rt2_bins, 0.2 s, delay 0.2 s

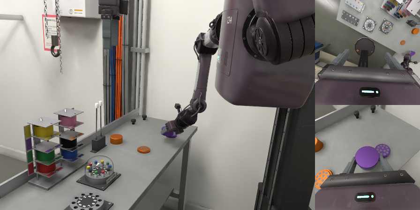R 232 -639 863, 41 -65 -64, -84 -54 0, 66. L 443 -31 1364, 0 0 -100, 0 -100 0, 110. Base. Camera 312 738 1424, -1 -96 -29, -100 -1 6

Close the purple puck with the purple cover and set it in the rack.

0 118 100 125 127 126 128 125 128 128 128 128 128 128 0 128 128 128
